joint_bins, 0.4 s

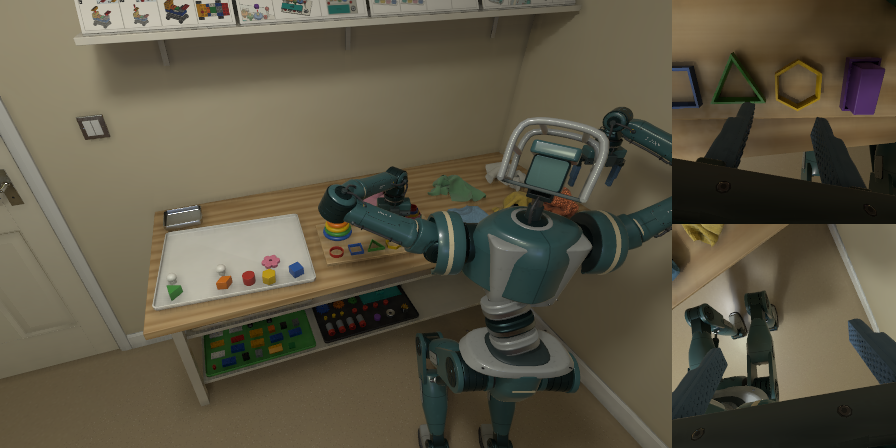R joints 0 122 39 114 -44 106 -137, 285 -304 289, 0 0 -100, 0 -100 0, 110. L joints 4 113 4 135 -67 79 42, 292 322 99, 0 -1 -100, -2 -100 1, 52. Torso joints 254. Base. Camera -792 504 909, 81 1 -59, 1 -100 -1

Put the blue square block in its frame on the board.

128 128 128 128 128 128 128 255 222 145 22 118 129 130 35 121 128 128 128 128
